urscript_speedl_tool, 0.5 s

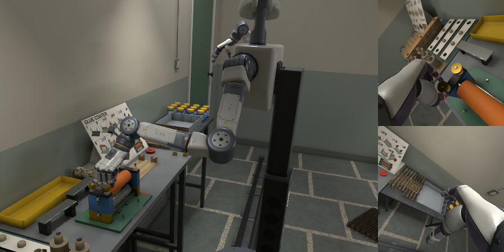R 209 185 1912, 0 100 0, -91 0 40, 96, tips 15 -12 123, 21 106 124, 4 106 125, -13 107 122, -28 104 102. L -269 541 976, 0 100 0, 66 0 75, 12, tips 14 -29 124, 15 -66 125, 6 -45 69, -10 -42 62, -22 -41 56. Base. Camera 701, 1 30 95, 100 -4 0

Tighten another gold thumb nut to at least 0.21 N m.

speedl(in_tool([0.000, 0.000, 0.000, 0.00, 0.00, 0.00]), a=5) # right
rq_move(0) # right
set_thumb([0.000, 0.000, 0.000]) # right
set_index([0.000, 0.000, 0.000]) # right
set_middle([0.000, 0.000, 0.000]) # right
set_ring([0.000, 0.000, 0.000]) # right
set_little([0.000, 0.000, 0.000]) # right
speedl(in_tool([0.000, 0.000, 0.000, 0.00, 0.00, 0.00]), a=5) # left
rq_move(255) # left
set_thumb([-0.008, -0.010, 0.001]) # left
set_index([0.011, 0.005, -0.001]) # left
set_middle([0.000, 0.000, 0.000]) # left
set_ring([0.000, 0.000, 0.000]) # left
set_little([0.000, 0.000, 0.000]) # left
set_base([0.000, 0.000, 0.000])
